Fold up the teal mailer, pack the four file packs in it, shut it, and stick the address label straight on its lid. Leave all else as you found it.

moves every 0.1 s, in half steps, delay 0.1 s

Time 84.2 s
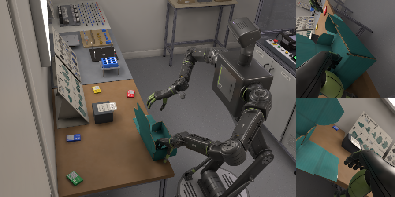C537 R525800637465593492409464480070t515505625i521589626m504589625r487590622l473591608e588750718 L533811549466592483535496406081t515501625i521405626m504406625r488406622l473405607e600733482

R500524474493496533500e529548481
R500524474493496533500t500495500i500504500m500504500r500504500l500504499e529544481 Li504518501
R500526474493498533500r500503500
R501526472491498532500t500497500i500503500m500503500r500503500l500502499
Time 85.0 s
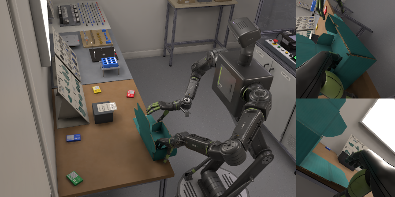C537 R523811625427566480436425484085t515496624i521597626m504597625r487597622l473596607e599772704 L533811549466592483535496406081t515501625i521406625m504406625r488406622l473405607e600733482

R468470479498500506500
R485450493500500504500 Li504514501
R491440499 L510528485i504512501
R486434500500502500500e481484514 Li504510501
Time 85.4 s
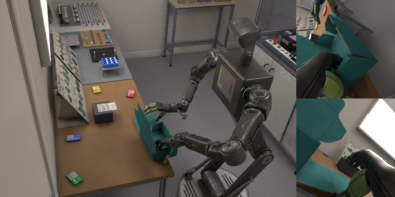C537 R517804622424562480440422484087t515495624i521597626m504597625r487597622l473595607e597772704 L533811549466592483534496406078t515501625i521411625m504406625r488406622l473405607e600733482

R485424497500504500500e478484512 Li504508501
R490418493500506500500t500504501e480488506 Li504507502
R498422484502508501500e484500492 Li504506502
R508432469502508501500t501505501e486518474 Li504505501
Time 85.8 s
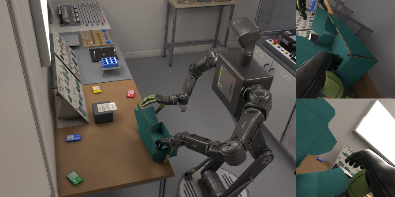C537 R515787622424562482439422487088t514494624i521597626m504597625r487597622l473595607e592769705 L533811549466592483535495406078t515501625i521411626m504406625r488406622l473405607e600733482

R516448449500508500500 Li505504501
R522470436500510500500t501504500 Li505503500
R522512448
R519554467500504500500 Li505502500
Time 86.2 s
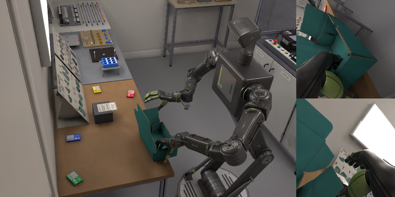C537 R519778611422562487439421490084t514498624i521597626m504597625r487597622l473596607e592779692 L533811548466592483535495406079t515501625i521410626m504406625r488406622l473405607e600733482

R522570488499510502500e531522477 Li505502501
R526560500498512503500t502501500i500499500m500499500r500499500l500501499 Li505502501
R528536501497498501500 Li505501501
R526516500498480496500t501501500i500501500r500496500l500499500
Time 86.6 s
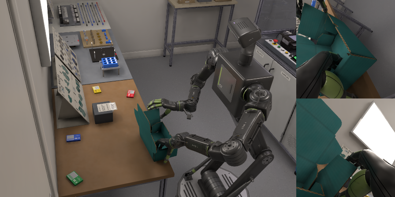C537 R524790609421560491440420495083t515500624i521600625m504597625r487597622l473595607e598782690 L533811548466592483535496406079t515501625i521409626m504406625r488406622l473405607e600733481

R525512502499468494500t500505501i500494502m500499500r500496500l499500500 Li505500501
R527512503498466496500t500509501i500489503m500498500
R525506502496468495500t500509501r500498500l499502500 Li505500500
R521502497496468495500t500503500i500497500r500501500l499503499
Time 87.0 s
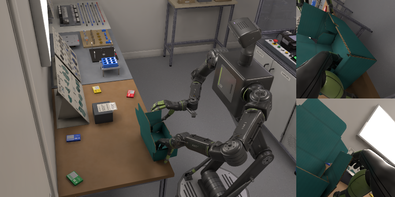C537 R530792609426562473440422483074t515506625i521596626m504595625r487593622l473591608e597773702 L533811548466592483535496406080t515501625i521408626m504406625r488406622l473405607e601733481

R517502492496468500500t500502500i500498500m500498500r500501500 Li505499500
R515502488496470502500t500492499i500502499
R514504485495470504500i501501499
R513504484495468504500t500495499i501498499m500498500r500498500l500499501e479474518 Li505499500
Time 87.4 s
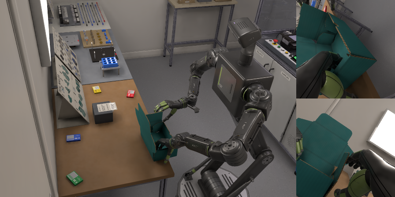C537 R535793606435561455445421472073t515506625i520594626m504593625r487594622l472594607e595766709 L533811548466592483535496406080t515501625i521407626m504406625r488406622l473405607e601733481

R505508474501468503500i501496500m500498500e473482509 Li505498500
R499510464503470502500t500504500i500499500r500497500l500498501e472494496
R493510470507472500500t500510500i500496501m500497500
R489510481507474500500t500508501r500498500
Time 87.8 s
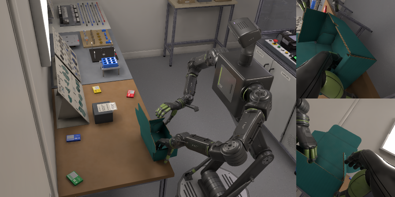C537 R536795600446560441455420460073t515504624i520592625m504591625r487591622l472593608e589763709 L533811548466592483535495406080t515501625i521407625m504406625r488406622l473405607e601733481

R487510487507476500500t500507500i501496500m500497500 Li506497501
R488508490510478499500t500494500m500499500
R490504493
Rt499493500i501500500m500501500
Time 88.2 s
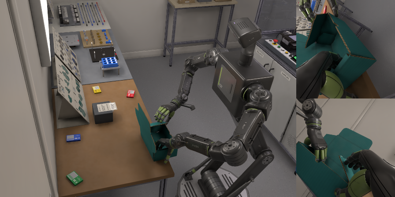C537 R535796598456564437463423448066t517508625i520589625m504589625r487590622l472592608e584761709 L533811548466592483535495406080t515501625i521407626m504406625r488406622l473405607e601733481

R495502497500500500500t498495499i501500500 Li506496499
hold
hold
R498502496510502495500t499501500i500499500r500497500l500497501e491496499
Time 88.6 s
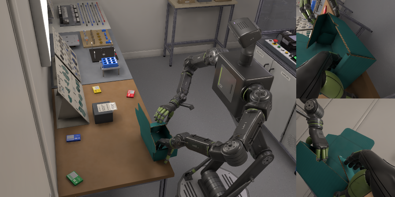C537 R535797597456564437463423448072t515502624i521589625m504589625r487590622l472592608e584761709 L533811547466592483535495406080t515501625i521406625m504406625r488406622l473405607e601733481

R498500492520504491500t500503500m500499500r500499500l500499500
R499500487525504490500t500505501i500498500r500494500l500494501
R500504486531504489500t501509501i500496501m500498500
R500506488535506487500 Li505496500
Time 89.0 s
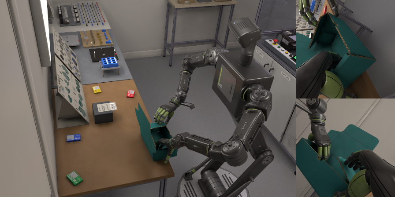C537 R535797596459575448457434439068t515505624i521588625m504589625r488586622l473588609e576757708 L533811547466592483535495406080t515501625i521406625m504406625r488406622l473405607e601733481

R499508490535508487500t500507500i500496500m500497500r500497500l500498500
R499508490534508488500t500505500i500496500l500498500
R498510492536510492500t500505500i500496500m500496500r500503500l500503500
R497510493535514497500t500507500i500495500m500495500r500502500l500502500
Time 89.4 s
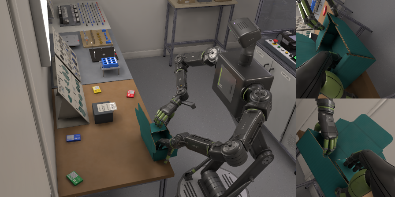C537 R535799594463588471449455427057t515513625i521583626m504586625r488582622l473584609e564754700 L533811547466592483535495406081t515501625i521406625m504406625r488406622l473405607e601733481

R497510493534516498500t500507499r500502500
R496510495533514500500t500505499
R496510495533514505500t500500499i500501500m500499500e469518437
R495510497533514507500t500495500i500503500r500499500
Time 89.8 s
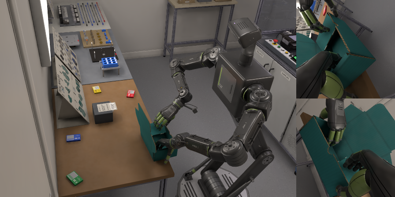C537 R535801594461592499441474424049t515517624i521579626m504583625r488585622l473586609e557759688 L533811547466592483535496406081t515501625i521406625m504406625r488406622l473405607e601733481

R495510497533514507500t500493500i500504500m500501500
R494512498533514507500i500502500m500500501l500499500
R494510498532514509500
R498508503528512508500t500491500i500509500m500509501r500508500l500507499
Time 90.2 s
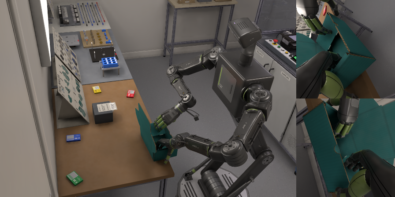C537 R535802594456586526434489425057t515511624i521583626m504583625r488584622l473586609e554763673 L533811547466592483535496406081t515501625i521405625m504406625r488406622l473405607e601733481

R507504514t500484500i500516500m499519500r500515500l500513496
R512504522504498500500t500492500i500508500m499513500r500507500l500507498
R502504523502482501500t500490500i500509499m499517498r500510500l500508497e496480536 Li505498500
R493504519503468502500t500494500
